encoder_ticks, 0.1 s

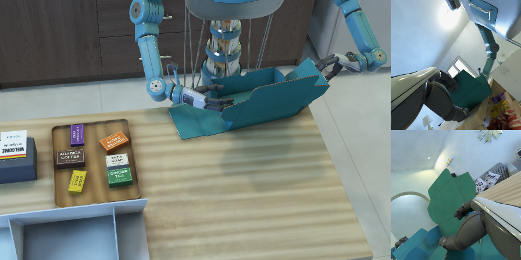R joints 25 21 -24 51 135 -62 -39, 487 -120 888, -16 98 -8, 97 17 16, 62, tips 22 12 124, 21 88 125, 6 90 125. L joints 18 30 -10 50 130 -90 -116, 410 239 863, 22 -82 -53, -13 52 -85, 52, tips 15 -13 125, 21 -80 126, 4 -80 125. Torso joints 369. Base. Camera 1845 -529 2222, -67 16 -73, 18 98 5
2338,2282,1775,2624,3583,1344,1609,62,22,12,124,21,88,125,6,90,125,2254,2389,1932,2622,3529,1020,732,52,15,-13,125,21,-80,126,4,-80,125,369,0,0,2048

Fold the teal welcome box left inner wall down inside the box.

2350,2261,1785,2562,3587,1308,1558,40,15,23,124,21,75,125,5,77,125,2255,2389,1932,2622,3529,1020,733,53,15,-13,125,21,-80,126,4,-81,125,368,0,0,2048
